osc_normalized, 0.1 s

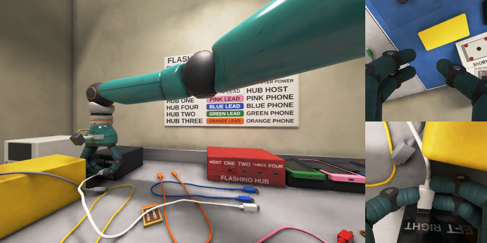R 609 27 34, 2 0 -100, 51 86 1, 10, tips 0 -15 129, 12 11 130, -12 13 131. L 335 436 235, 19 9 -98, -44 90 0, 24, tips 0 21 146, 12 -20 147, -12 -20 147. Base. Head -25 0. Camera 180 -38 191, 91 -42 0, -42 -91 0

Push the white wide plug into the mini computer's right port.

[0.000, 0.000, 0.000, 0.000, 0.000, 0.000, 1.00, 0.000, 0.000, 0.000, 0.000, 0.000, 0.000, 0.000, 0.000, 0.000, 0.000, 0.000, 0.000, 0.000, 0.000, 0.000, 0.63, 0.000, 0.000, 0.000, 0.000, 0.000, 0.000, 0.000, 0.000, 0.000, 0.000, 0.000, 0.000, 0.000, 0.000]
